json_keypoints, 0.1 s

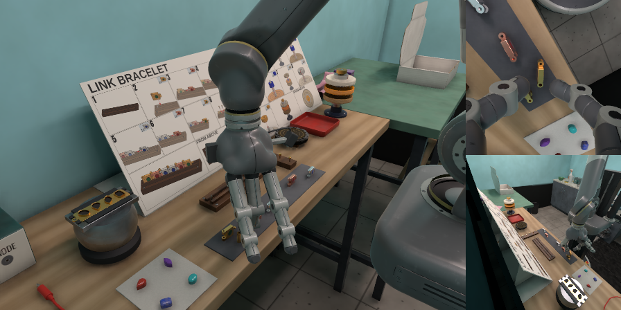R 379 178 63, -9 6 -99, -83 56 10, 21, tips 0 -27 175, 30 124 158, 0 17 177, -30 121 160. Camera 79 600 473, 54 -69 -48, -79 -61 0
{"arm": {"points": [389.3, 171.4, 182.0, 396.0, 166.5, 60.5, 361.8, 189.5, 64.7], "thumb": [0.0, -27.5, 175.2], "index": [30.3, 123.7, 157.8], "middle": [0.0, 17.2, 177.0], "ring": [-30.3, 121.0, 160.3]}}

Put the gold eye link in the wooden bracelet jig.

{"arm": {"points": [389.1, 171.3, 182.3, 393.5, 167.9, 61.1, 364.0, 187.8, 64.7], "thumb": [0.0, -22.5, 174.2], "index": [30.3, 122.7, 158.8], "middle": [0.0, 14.2, 176.0], "ring": [-30.3, 123.0, 158.3]}}
